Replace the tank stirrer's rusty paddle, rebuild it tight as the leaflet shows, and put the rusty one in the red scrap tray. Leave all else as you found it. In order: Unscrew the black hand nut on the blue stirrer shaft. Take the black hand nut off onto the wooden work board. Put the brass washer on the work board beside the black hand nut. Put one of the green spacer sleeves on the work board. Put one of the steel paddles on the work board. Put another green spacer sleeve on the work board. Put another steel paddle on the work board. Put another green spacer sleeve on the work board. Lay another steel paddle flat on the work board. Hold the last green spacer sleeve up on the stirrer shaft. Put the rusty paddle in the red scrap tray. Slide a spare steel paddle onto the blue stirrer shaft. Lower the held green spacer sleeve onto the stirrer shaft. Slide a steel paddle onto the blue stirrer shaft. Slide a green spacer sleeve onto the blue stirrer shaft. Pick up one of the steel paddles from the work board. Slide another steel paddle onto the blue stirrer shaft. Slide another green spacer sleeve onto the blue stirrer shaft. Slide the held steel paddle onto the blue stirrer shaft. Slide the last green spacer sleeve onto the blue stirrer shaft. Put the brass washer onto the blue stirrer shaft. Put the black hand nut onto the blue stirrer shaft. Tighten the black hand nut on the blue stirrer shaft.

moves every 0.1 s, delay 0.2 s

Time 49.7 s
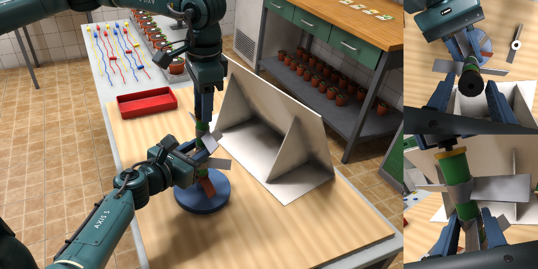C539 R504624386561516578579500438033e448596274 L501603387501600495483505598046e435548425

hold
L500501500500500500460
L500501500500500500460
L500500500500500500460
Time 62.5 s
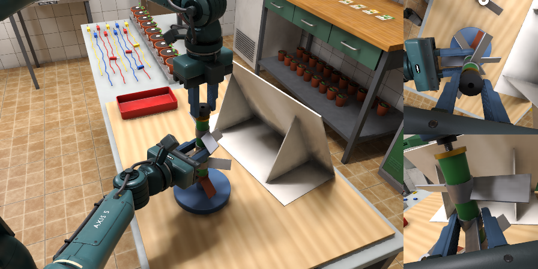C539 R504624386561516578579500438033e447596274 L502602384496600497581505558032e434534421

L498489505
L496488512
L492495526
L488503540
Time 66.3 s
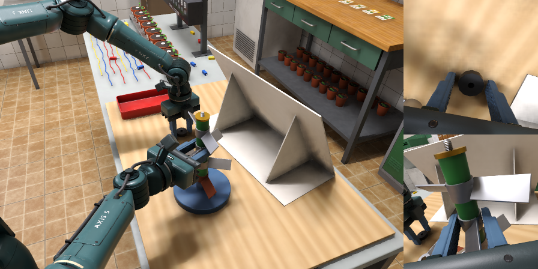C539 R504624386561516578579500438033e448596274 L485664443497600497582505558046e418567446

L500457495500501501500
L503454490500505501500
L505455487500508500500
L506455482500511500500
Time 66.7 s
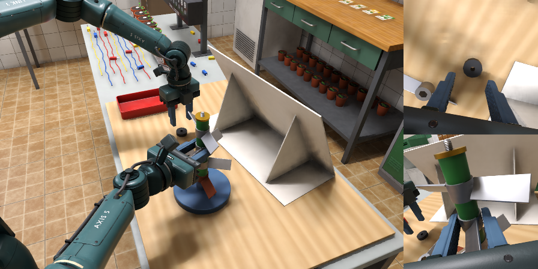C539 R504624386561516578579500438033e448596274 L485647441496600497583505555046e415559449

L507456479500512501500
L507457478500512501500
L507456478500512500500
L506454479500513500500
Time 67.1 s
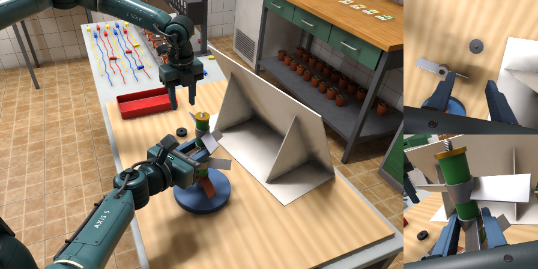C539 R504624386561516578579500438033e448596274 L488628433496600498591505541046e414552448

L506453479500513500500
L507455479500513500500
L507457477500513500500
L506463474500514501500
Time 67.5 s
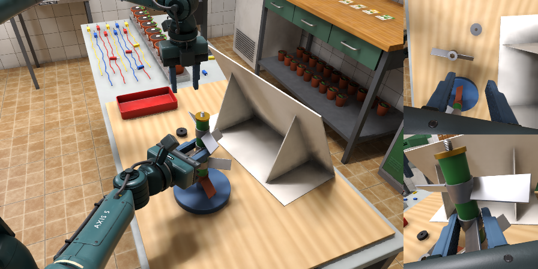C539 R504624386561516578579500438033e448596274 L490609423496600499597504523046e416545445

L506470470500515501500
L509481467499516500500
L511492466500517500500
L511500465500517500500
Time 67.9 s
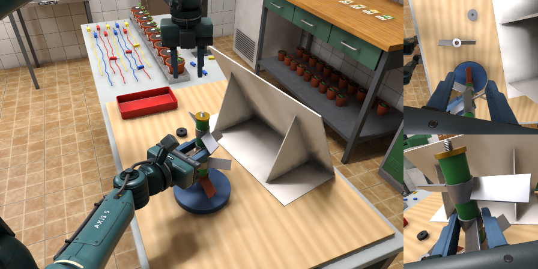C539 R504624386561516578579500438033e448596274 L493596411495600499600505502046e421539439

L510502465500517500500
L510502466500517500500
L511503466500517500500
L511509466499516500500
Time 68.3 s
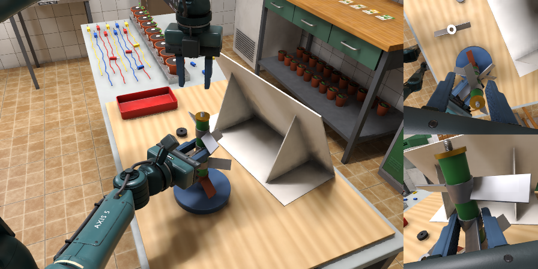C539 R504624386561516578579500438033e448596274 L497596396495600501597505477046e428539431

L510515469499515500500e515504480
L506519481500509500500
L502517494
L499513500
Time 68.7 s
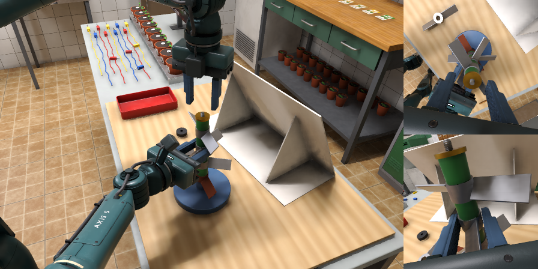C539 R504624386561516578579500439033e448596274 L500601384495600502590505458046e434541423

L499508500
L500505499
L501503499
hold
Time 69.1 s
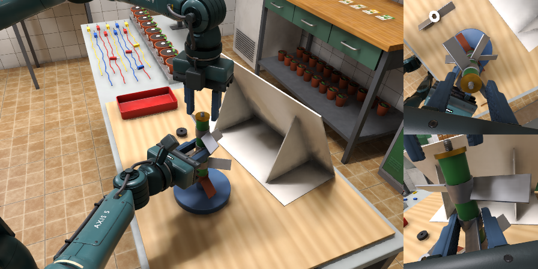C539 R504624386561516578579500438033e448596274 L500605383495600502591505458046e435543424

L500501500
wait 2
L500500499500500500494
L500500499500500500490
hold
